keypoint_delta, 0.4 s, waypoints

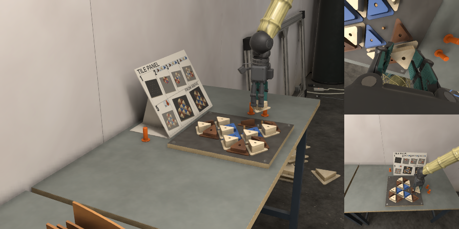R 334 502 1473, 1 100 0, 43 -1 90, 47. Base. Camera 625, -1 35 94, 100 3 0

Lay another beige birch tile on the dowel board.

R438528453502499512497500486
